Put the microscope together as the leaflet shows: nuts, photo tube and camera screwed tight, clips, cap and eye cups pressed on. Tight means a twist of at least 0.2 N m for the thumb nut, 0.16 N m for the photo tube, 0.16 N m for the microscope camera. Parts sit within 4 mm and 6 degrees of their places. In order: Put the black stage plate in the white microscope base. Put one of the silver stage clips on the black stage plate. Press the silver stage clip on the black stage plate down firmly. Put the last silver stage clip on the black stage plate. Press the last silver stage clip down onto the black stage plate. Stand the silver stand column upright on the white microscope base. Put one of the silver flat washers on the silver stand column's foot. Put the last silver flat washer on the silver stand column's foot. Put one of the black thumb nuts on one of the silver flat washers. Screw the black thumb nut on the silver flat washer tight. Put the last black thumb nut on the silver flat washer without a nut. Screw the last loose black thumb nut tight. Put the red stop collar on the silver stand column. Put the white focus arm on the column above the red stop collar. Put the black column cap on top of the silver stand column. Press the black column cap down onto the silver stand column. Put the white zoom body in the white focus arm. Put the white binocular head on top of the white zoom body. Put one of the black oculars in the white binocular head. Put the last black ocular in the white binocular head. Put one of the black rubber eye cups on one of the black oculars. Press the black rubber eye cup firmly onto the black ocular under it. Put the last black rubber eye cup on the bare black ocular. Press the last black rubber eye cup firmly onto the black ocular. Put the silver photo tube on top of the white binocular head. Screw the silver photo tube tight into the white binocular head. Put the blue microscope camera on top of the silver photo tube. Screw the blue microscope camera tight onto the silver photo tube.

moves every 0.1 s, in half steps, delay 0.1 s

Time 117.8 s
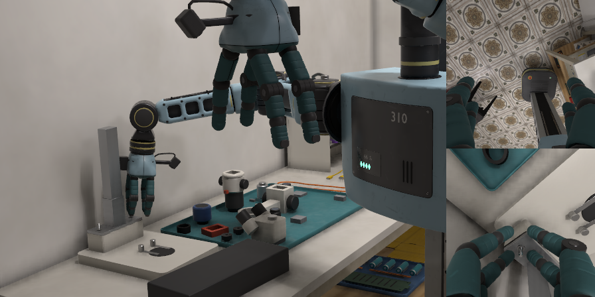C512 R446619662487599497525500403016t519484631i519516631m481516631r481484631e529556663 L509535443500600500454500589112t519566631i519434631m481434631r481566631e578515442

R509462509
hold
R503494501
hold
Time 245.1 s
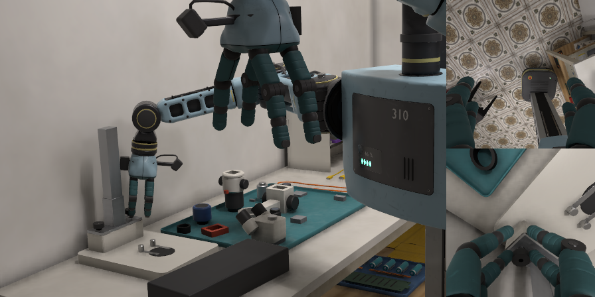C512 R447620661486599499512500401021t518481631i519518631m481519632r481482631e530552663 L510535443500600500454500589112t519566631i519434631m481434631r481566631e578514442

R496500513500434500500m500501498r500497499
R494498519500404500500m500501498r500497499
R491498518500386500500m500501499r500497501
R487498515501380502500m500501500
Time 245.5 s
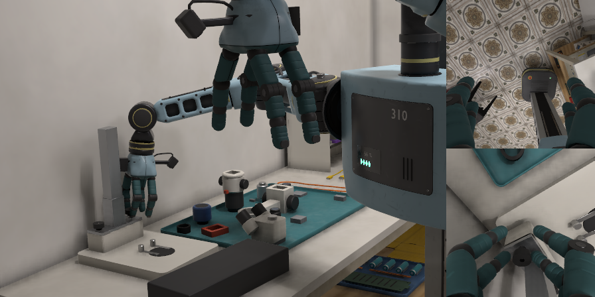C512 R445621663488599494548500412031t518476631i519524631m481521629r481478629e528552662 L509535443500600500454500589112t519566631i519434631m481434631r481566631e578514442

R485498514501378502500r500498502
R487498509501398502500m500501501r500499501
R493498504501436502500m500501501
R498498501m500502501
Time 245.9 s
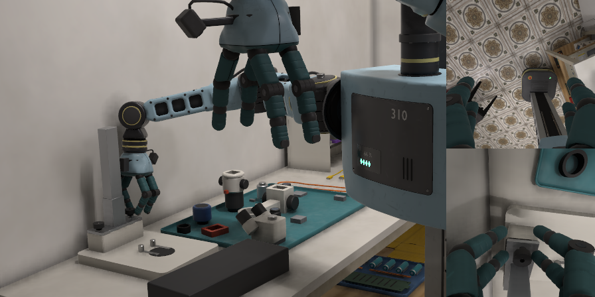C512 R443621666494599488591500459032t518476631i519524631m481523630r481476631e521553660 L509535443500600500454500589112t519566631i519434631m481434631r481566631e578514442

hold
Rm500501501
hold
Rt500505500i500494500m500495500r500506500
R504496498m500490500r500510500
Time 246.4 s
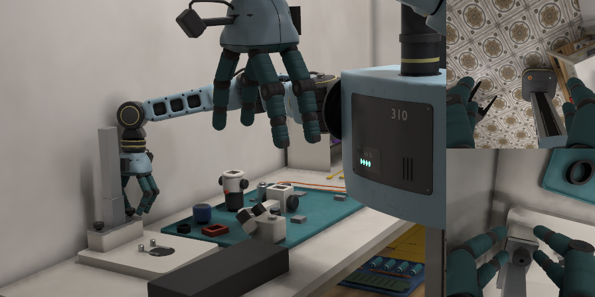C512 R443621666495599488594501466032t518476631i519524631m481524631r481476631e520553659 L510535443500600500454500589112t519566631i519434631m481434631r481566631e578514442

R507494496499504498500t500505500i500494500m500495500r500505500
R509494496499510498500t500505500i500494500m500501500r500505500
R509496496499522498500t500501499i500498499m500498499r500502499
R513496494500552500500t500506498i500490496m500488496r500513496
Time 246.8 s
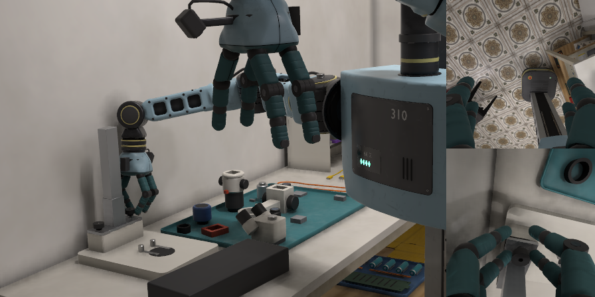C512 R443620666495599487593500464019t518482631i519517631m481520631r481481632e520553659 L509535443500600500454500589112t519566631i519434631m481434631r481566631e578514442

R517498489500582500500t500512495i500480491m500477491r500524490e534498514
R520496486500606500500t500519491i500472484m500468483r500534482e538500517
R519496484500614500500t500515492m500468482r500534481
R515496481500618500500t500509495i500487492m500472485r500531483
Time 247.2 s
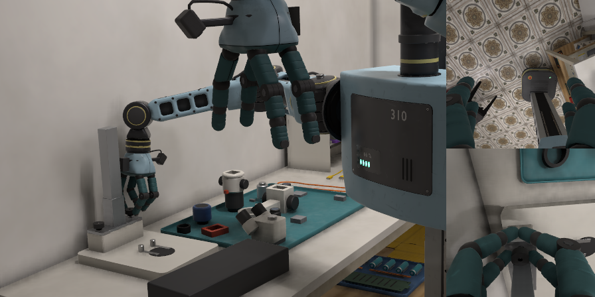C512 R445621664491599491572500431000t518492627i519503626m481516630r481482631e525553661 L509535443500600500454500589112t519566631i519434631m481434631r481566631e578514442

R511496481498612501500t500507497i500490495m500474488r500528486
R506496486498580501500t500506497i500492495m500476488r500527487
R505496493498544501500t500505498i500492496m500477489r500526488
Ri500493496m500478490r500525489
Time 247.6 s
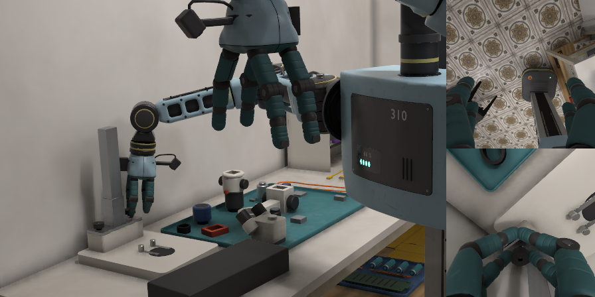C512 R446621661487599498518501402000t518492627i519503626m481517631r481482631e529552663 L509535443500600500454500589112t519566631i519434631m481434631r481566631e578514442

Rt500504498i500494497r500524489
Rt500504498m500479490r500523489
Rm500479491r500523490
R504496503500498500500t500502499i500497498m500481492r500520491
R503496505500492500500t500495501i500506502m500491496r500510496
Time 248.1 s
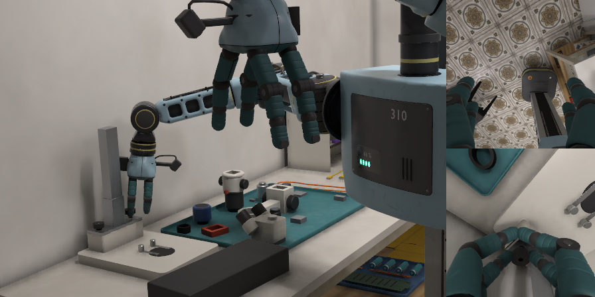C512 R446621661487599499511500401000t518491627i519503626m481517631r481482631e529551663 L509535443500600500454500589112t519566631i519434631m481434631r481566631e578514442

R501496511500470500500t500488503i500517505m500503500r500498499
R499496516501434502500t500486503i500520505m500506500r500493500
R496496520501402502500m500506500r500492500
R492496520500384500500t500495501
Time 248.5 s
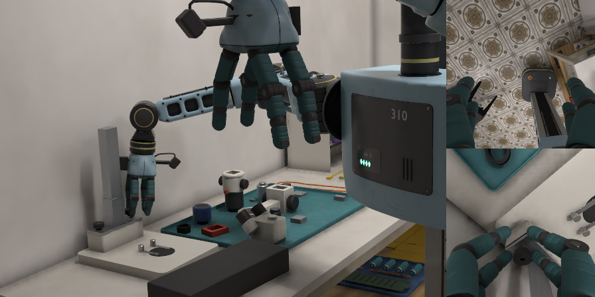C512 R446620663487599496533500406023t518479630i519518630m481522631r481479631e529552662 L510535443500600500454500589112t519566631i519434631m481434631r481566631e578514442

R488498515500378500500m500502500r500498500
R484498513500378500500m500499500
R486498507501398502500m500499500
R493498504501436502500
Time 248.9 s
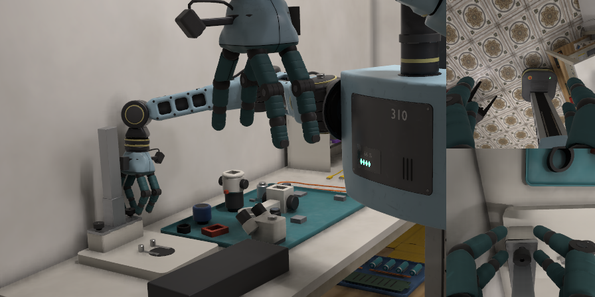C512 R444620666494599488586499448031t518476631i519524631m481525631r481476631e523553660 L509535443500600500454500589112t519566631i519434631m481434631r481566631e578514442

hold
hold
hold
hold
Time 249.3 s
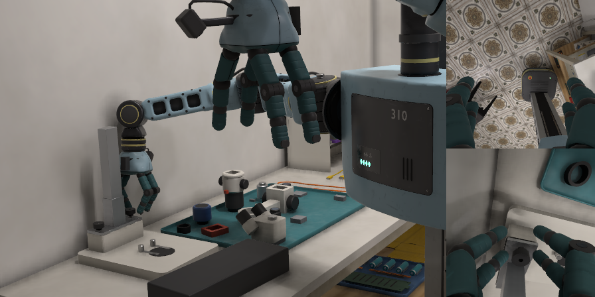C512 R443620666495599487594500466032t518476631i519524631m481524631r481476631e520553659 L510535443500600500454500589112t519566631i519434631m481434631r481566631e578514442

R501498497500502500500t500506500i500495500m500494500r500506500
R500500496501504502500t500503499i500496499m500496499r500504499
R502500495501512502500t500511496i500482494m500482494r500518494
R504500494501522502500t500504500i500496500m500495500r500504500
R509498491500552500500i500498502m500502501r500497502
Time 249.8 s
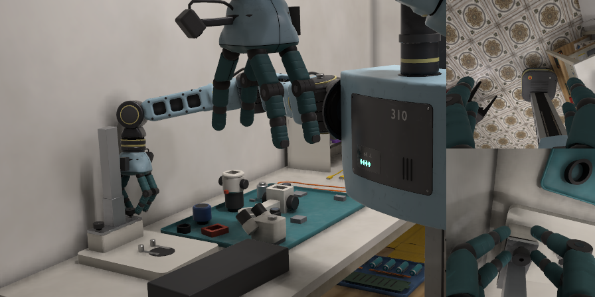C512 R443620666495599488593500464020t518482630i519518630m481520630r481482630e520553659 L509535443500600500454500589112t519566631i519434631m481434631r481566631e578514442

R513498489500582500500t500500503i500501503m500502501e530500514
R515498486500606500500t500501500i500497500m500493498r500505499e537500515
R516498483498616501500t500513494i500479490m500475490r500524490
R513498482498618501500t500522488i500468480m500463480r500536480
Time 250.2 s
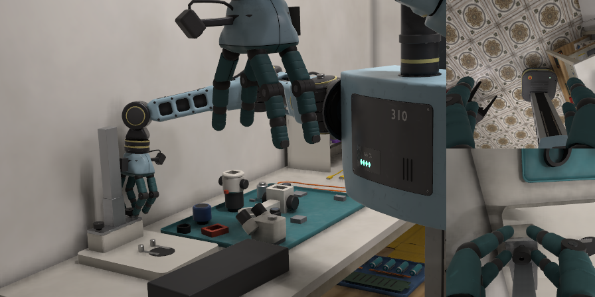C512 R444621664491599491572501431014t518484631i519514631m481521631r481481631e525553661 L509535443500600500454500589112t519566631i519434631m481434631r481566631e578514442

R509498482498612501500t500518491i500474484m500465481r500533482
R504498487498582501500t500511495i500485491m500469484r500530485
Rt500509496i500487493m500471486r500527486
Rt500507497i500489494m500473487r500525488
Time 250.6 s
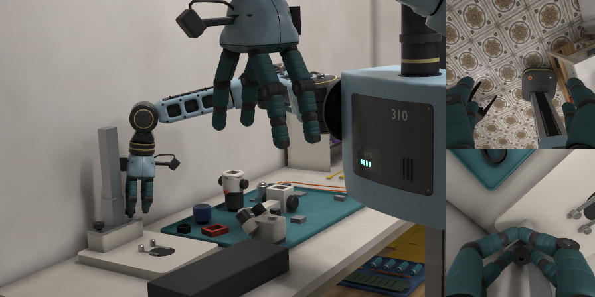C512 R445621662487599499518501402000t518493627i519503626m481518631r481484631e529552662 L510535443500600500454500589112t519566631i519434631m481434631r481566631e578514442

R502496499i500490494m500474488r500523489
Rt500506498i500491495m500476489r500522490
Rt500505498i500492496m500477490r500521491
R503496501500496500500t500503499i500494497m500479492r500519492
R503496501500490500500t500496501i500504501m500489496r500509496
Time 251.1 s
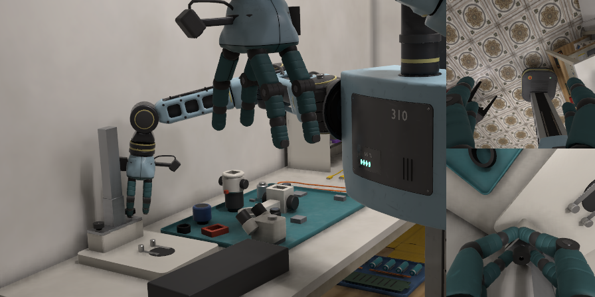C512 R445621661486599499511500401000t518492628i519503626m481518631r481484631e529551662 L509535443500600500454500589112t519566631i519434631m481434631r481566631e578514442

R503496505500468500500t500487503i500516504m500501499r500497500
R499496512500432500500t500485503i500520504m500505500r500493500
R496498515500402500500m500506500r500492500
R493498517500386500500m500505500
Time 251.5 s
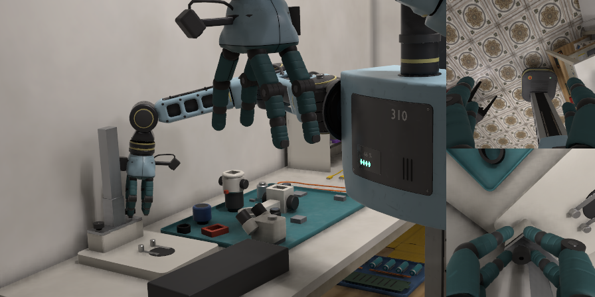C512 R445620662487599497527500404017t518481630i519515629m481521631r481481631e528552662 L509535443500600500454500589112t519566631i519434631m481434631r481566631e578514442

R488500515501380502500i500504501m500502500r500498500
R485498514501378502500
R487498509501398502500
R493498504501436502500
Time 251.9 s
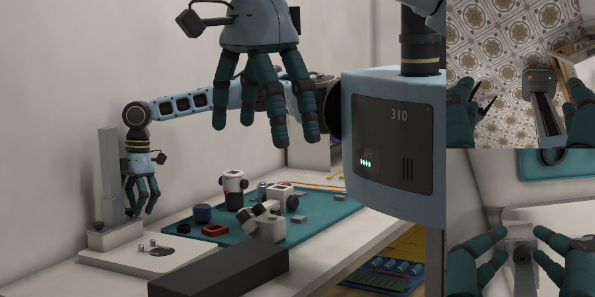C512 R444621665492599489581500442032t518476631i519524631m481525631r481475631e523553660 L509535443500600500454500589112t519566631i519434631m481434631r481566631e578514442

hold
hold
R502496499500498500500
hold
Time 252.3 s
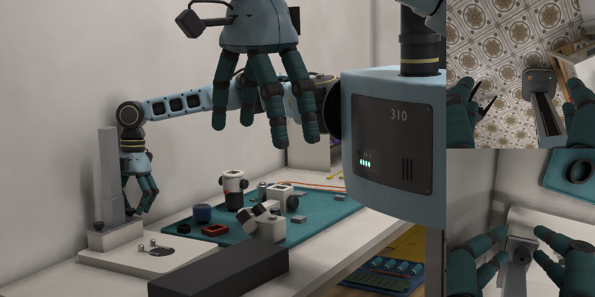C512 R443621666495599487594501466032t518476631i519524631m481525631r481476631e520553659 L509535443500600500454500589112t519566631i519434631m481434631r481566631e578514442

R502498499
hold
hold
hold
R504498500
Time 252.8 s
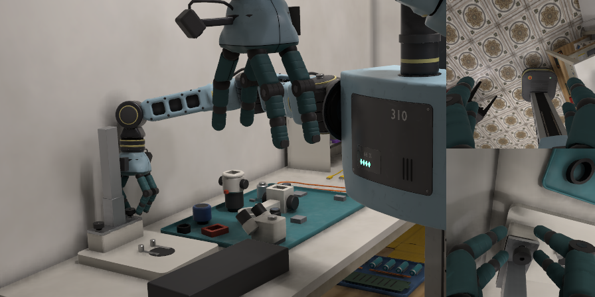C512 R443620666495599487594500467032t518476631i519524631m481525631r481476631e519553659 L509535443500600500454500589112t519566631i519434631m481434631r481566631e578514442

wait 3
R504496498500502500500t500505500i500494500m500494500r500505500
R505496497501506502500i500490500m500489500r500510500
R507496496501512502500t500505500i500495500m500493500
R507498496500522500500t500505500i500495500m500498500r500504500
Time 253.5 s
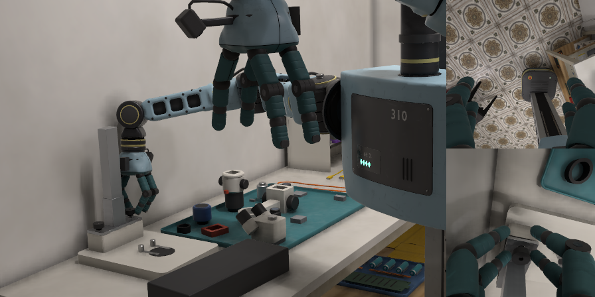C512 R443620665495599488594501465022t518480631i519518631m481519631r481481631e520553659 L509535443500600500454500589112t519566631i519434631m481434631r481566631e578514442

R511498495500552500500t500505500i500497500m500501500r500499500
R515500490500582500500t500502499i500495498m500493498r500506498e530500514
R518498487500606500500t500507497i500486494m500482494r500517494e535500516
R516496483500616500500t500513494i500478489m500473488r500526488
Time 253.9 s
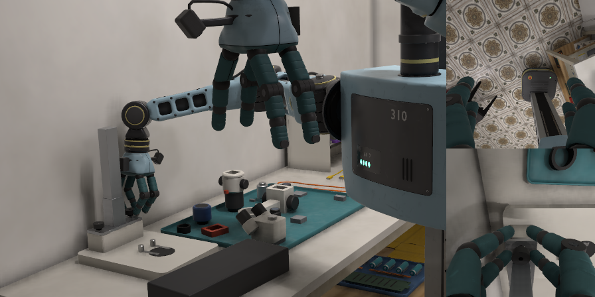C512 R444620664491599490578501437013t518485630i519514630m481518631r481481631e523552661 L509535443500600500454500589112t519566631i519434631m481434631r481566631e578514442

R513498482498618501500t500513494i500479489m500472487r500528487
R511498481498612501500t500507496i500488493m500474487r500526487
R508498485498580501500t500505498i500492496m500476489r500524489
Rt500504498i500494497m500478490r500522490
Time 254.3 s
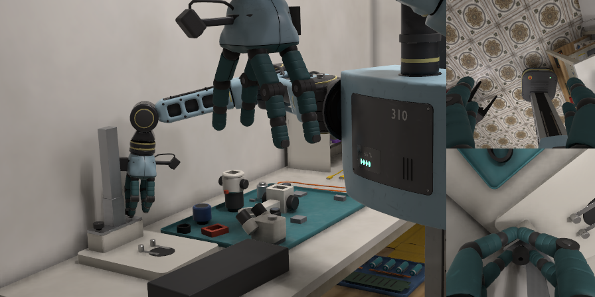C512 R446620662487599498523501403000t518491627i519502625m481517631r481483631e529552662 L509535443500600500454500589112t519566631i519434631m481434631r481566631e578514442

R503498496500516500500t500504498
Rt500503499i500495498m500479491r500521491
hold
Rr500520491
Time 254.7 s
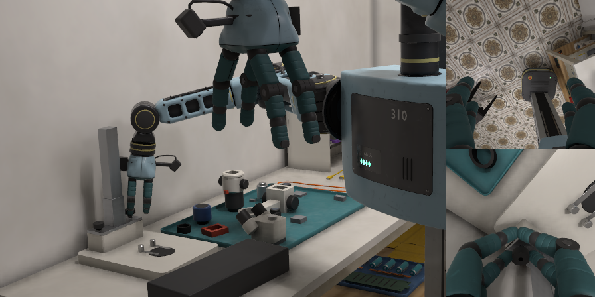C512 R446621661486599500511501401000t518491628i519503626m481517631r481483631e529551662 L509535443500600500454500589112t519566631i519434631m481434631r481566631e578514442

R503498501498498501500t500502499i500497498m500482492r500518492
R504496503497492499500t500495501i500507502m500491496r500509496
R502496508497468499500t500488502i500517504m500503499r500498499
R500496513500434500500t500486503i500520505m500506500r500493500
R497496517500402500500t500490502m500506500r500493500
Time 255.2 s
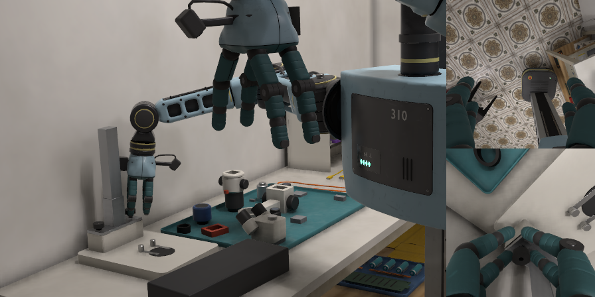C512 R446620662487599497521500402013t518483629i519512629m481520631r481482630e529551662 L509535443500600500454500589112t519566631i519434631m481434631r481566631e578514442

R494496519500386500500m500505500
R488498515500380500500m500502500r500498500
R485498514501378502500
R487498509501398502500
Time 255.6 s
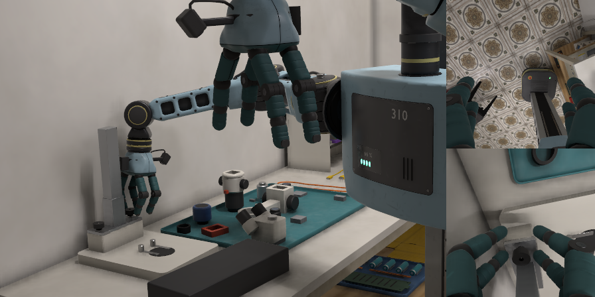C512 R445620665492599490575499434031t518476631i519523631m481525631r481476631e525552661 L509535443500600500454500589112t519566631i519434631m481434631r481566631e578514442

R493498504501436502500
hold
hold
hold
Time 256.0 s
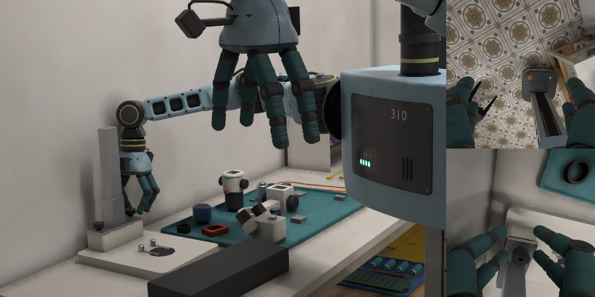C512 R443620666496599487594500466031t518476631i519524631m481525631r481476631e520553659 L509535443500600500454500589112t519566631i519434631m481434631r481566631e578514442

hold
Rt500505500i500495500m500494500r500505500
R502500499501502502500t500510500m500489500r500510500
R504500498501510502500t500505500i500495500m500493500
R507500496501522502500t500505500i500495500m500498500r500504500
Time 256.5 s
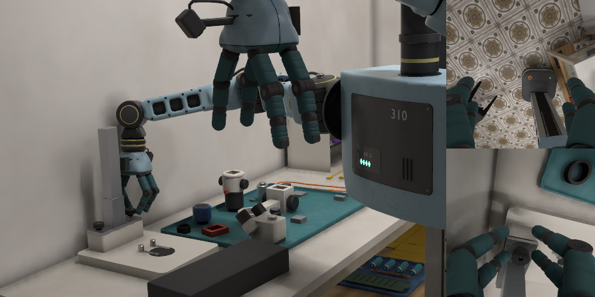C512 R443620666495599488594500466024t518481631i519521631m481520631r481480631e520553659 L509535443500600500454500589112t519566631i519434631m481434631r481566631e578514442

R511500495500552500500i500495500m500501500r500499500e523500511
R516500492500582500500t500505498i500493497m500490497r500509497e534500514
R518498487500606500500t500511496i500483493m500479492r500520492e537500515
R517496485498614501500t500516492i500476487m500471486r500529486
